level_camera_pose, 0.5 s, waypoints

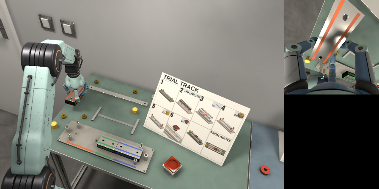R -282 927 877, -1 100 0, 95 1 -31, 54, tips 0 -48 147, 23 17 145, -22 17 144. Base. Camera 1011, 4 71 70, 100 -6 0
R430732469499600500595501469054t500500500i500500500m500500500 B500500500

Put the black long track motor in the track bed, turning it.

R433725462499600501600501501039t500533491i498478494m502478495
